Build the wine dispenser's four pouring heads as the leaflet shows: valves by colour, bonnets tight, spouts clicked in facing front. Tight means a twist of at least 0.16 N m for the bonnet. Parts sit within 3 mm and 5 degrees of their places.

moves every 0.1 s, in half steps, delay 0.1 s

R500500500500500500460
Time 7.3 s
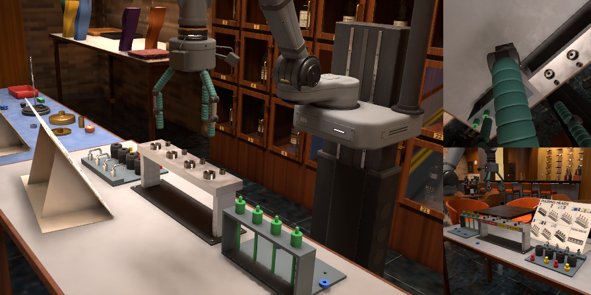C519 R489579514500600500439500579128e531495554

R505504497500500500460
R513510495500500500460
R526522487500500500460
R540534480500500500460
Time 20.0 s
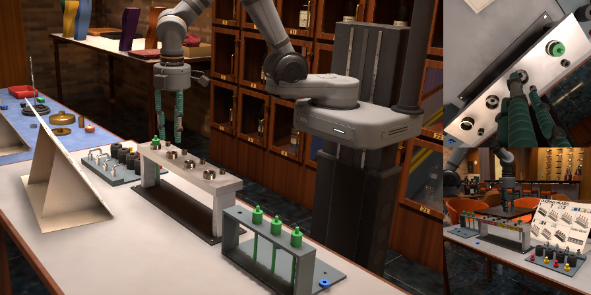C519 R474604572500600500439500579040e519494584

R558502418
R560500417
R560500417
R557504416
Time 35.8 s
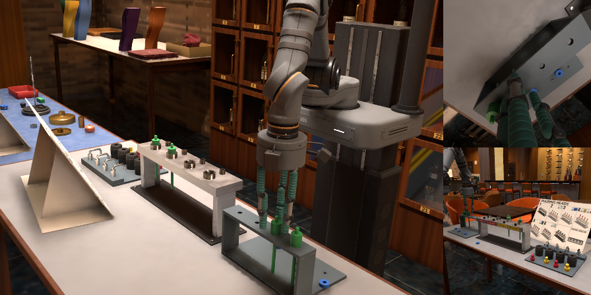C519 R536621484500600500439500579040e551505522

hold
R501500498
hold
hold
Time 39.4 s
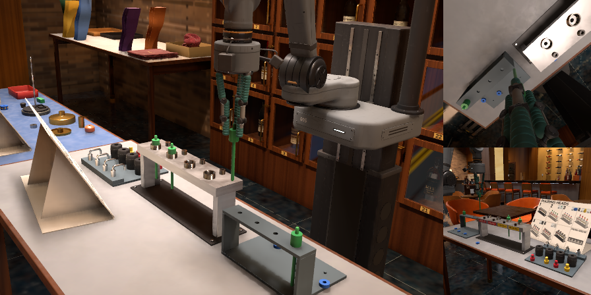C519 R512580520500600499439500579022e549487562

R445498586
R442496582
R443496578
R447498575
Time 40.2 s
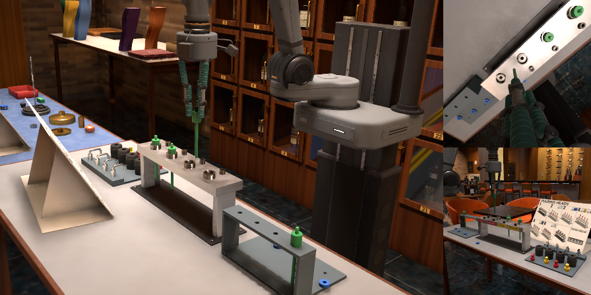C519 R489580554501600500439501579022e539487579

R485516522
R493524512
R498528507
R500526502
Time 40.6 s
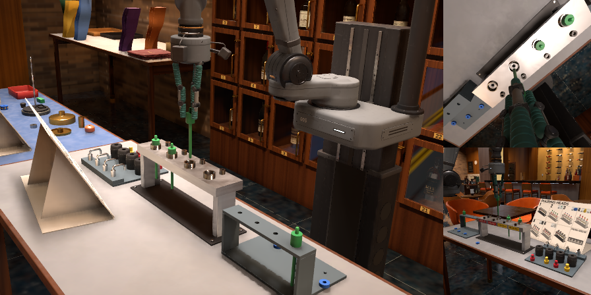C519 R486583560500600500439500579022e536488581

R500520500
R500510498
hold
R500500500
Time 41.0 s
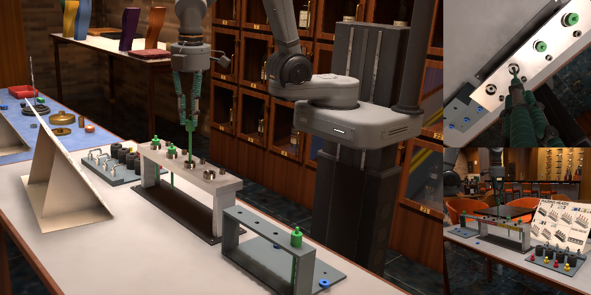C519 R486588560500600500439500579022e535488580

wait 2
R500502500
R498506500
R498510500
R500510500
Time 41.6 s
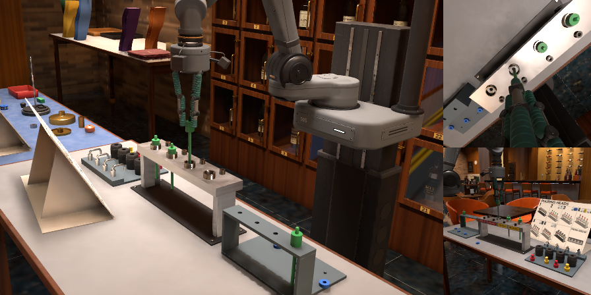C519 R485589560500600500439500579022e534488580

R500510500
R500510500
R500516500
R500524500
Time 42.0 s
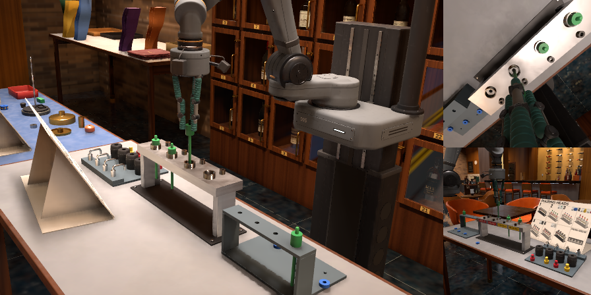C519 R485591560500600500439500579022e533489580

R500530500
R498534500
R500536500
R500538500
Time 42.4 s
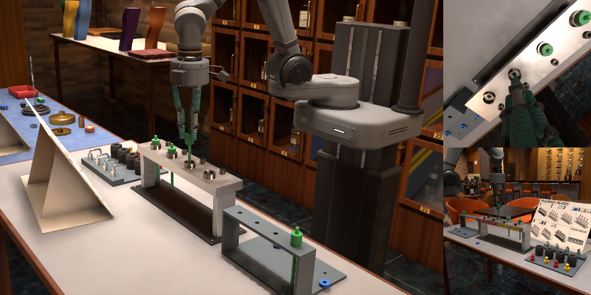C519 R485598560500600500439500579022e530490578

R500538500
R500536500
R500528500
R500522500
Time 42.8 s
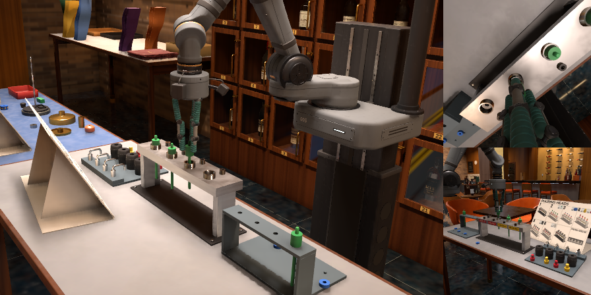C519 R485606560500600500439500579022e525492576

R500518500
R500516500
R500512500
R500512500
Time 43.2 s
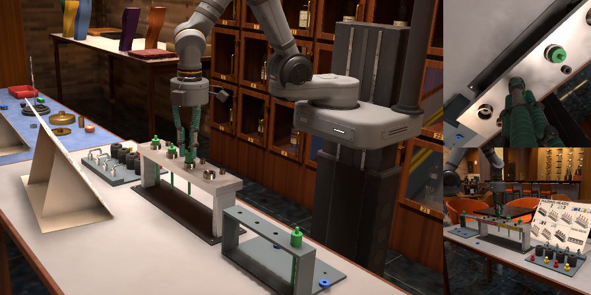C519 R485610560500600500439500579022e523493575

R500512500
R500514500
R500512500
R500510500
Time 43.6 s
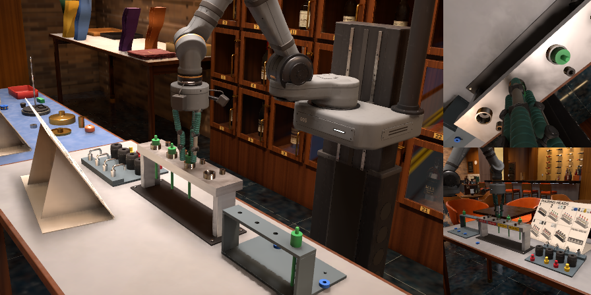C519 R485613560500600500439500579022e521494574

R500506500
hold
hold
R500502500500500500518
R500500500
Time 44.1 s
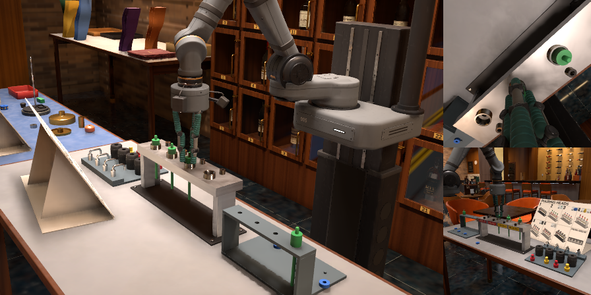C519 R485614560500600500439500579022e520495574

hold
R500498500
hold
hold
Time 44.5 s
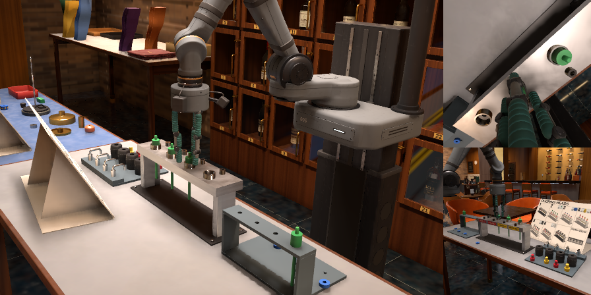C519 R485614560500600500439500579040e520495574

hold
R500488502
R500474502
R500460500
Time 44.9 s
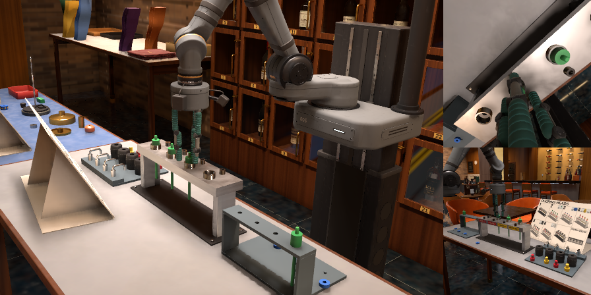C519 R485612560500600500439500579040e521494574

R505452495
R517458477
R532472455
R544490435
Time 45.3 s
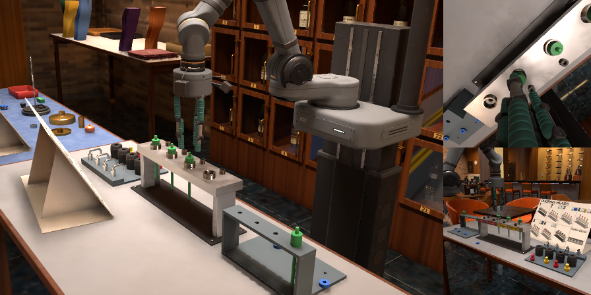C519 R488603557499600500439500579040e528491576

R553500423
R556504418
R555504416
R557506416
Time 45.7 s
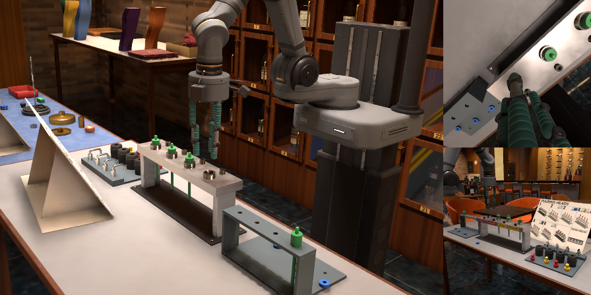C519 R499602540500600500439499579040e535490567

R556506418
R556504420
R558502418
R557504416
